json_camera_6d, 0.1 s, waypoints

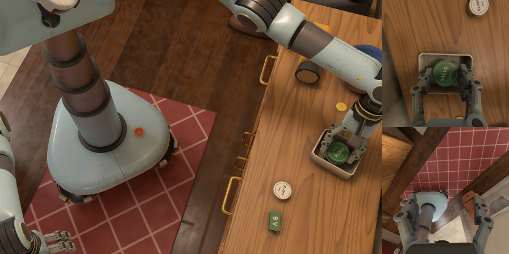R -339 299 989, -1 39 92, -89 42 -19, 104. L 367 63 1063, -19 65 73, -84 -49 22, 54. Camera 1847, 0 -41 -91
{"right": {"position": [-0.339, 0.299, 0.989], "rotation": [0.456, 0.820, -0.345, -0.890, 0.416, -0.189], "gripper": 0.104}, "left": {"position": [0.367, 0.063, 1.063], "rotation": [-0.509, 0.574, -0.642, -0.840, -0.494, 0.224], "gripper": 0.054}}

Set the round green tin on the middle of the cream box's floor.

{"right": {"position": [-0.338, 0.299, 0.989], "rotation": [0.457, 0.817, -0.352, -0.890, 0.415, -0.192], "gripper": 0.104}, "left": {"position": [0.367, 0.068, 1.072], "rotation": [-0.509, 0.574, -0.641, -0.840, -0.493, 0.226], "gripper": 0.045}}
